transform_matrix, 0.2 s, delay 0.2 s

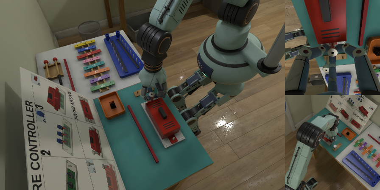R 411 180 867, 0 0 -100, 84 -54 0, 19, tips 0 -17 147, 15 9 146, -15 9 146. Camera 573 555 1420, -19 -56 -81, -94 33 -1
matrix: 0.539 0.842 -0.004 0.411 0.842 -0.539 0.000 0.180 -0.002 -0.004 -1.000 0.867; gripper: 0.019; thumb: 0.000 -0.017 0.147; index: 0.015 0.009 0.146; middle: -0.015 0.009 0.146

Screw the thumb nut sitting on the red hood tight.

matrix: 0.979 0.203 -0.004 0.411 0.203 -0.979 0.004 0.179 -0.003 -0.004 -1.000 0.868; gripper: 0.004; thumb: 0.000 -0.004 0.141; index: -0.001 0.001 0.137; middle: -0.001 -0.002 0.138
